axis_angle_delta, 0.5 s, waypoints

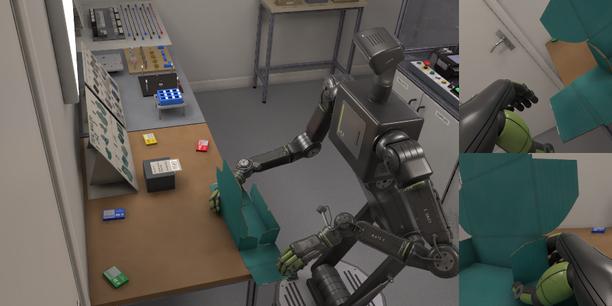R 493 -82 16, 19 84 -51, 87 10 49, 58, tips 31 18 123, 21 90 125, 4 91 125, -12 85 122, -27 87 109. L 381 265 67, 33 2 -95, -94 -7 -33, 70, tips 15 -4 124, 21 -89 126, 4 -89 125, -12 -89 122, -27 -91 109. Base. Camera 898 1187 1278, -24 -76 -60, -96 27 4

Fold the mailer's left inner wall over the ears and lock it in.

right position: -0.3 0.5 -1.1; rotation: -0.73 -0.68 -0.02 1.5; gripper: 7.1; thumb: -1.7 -1.4 0.2; index: 0.0 -0.1 0.0; middle: 0.0 -0.1 0.0; ring: 0.0 0.0 0.0; little: 0.0 0.0 0.0
left position: -1.5 -1.1 -2.6; rotation: 0.11 -0.97 0.20 19.8; gripper: 8.4; thumb: 0.0 0.7 0.0; index: 0.0 -0.6 0.0; middle: 0.0 -0.7 0.0; ring: 0.0 -0.8 0.0; little: -0.1 -0.6 -0.3
base: 0.0 0.0 0.0
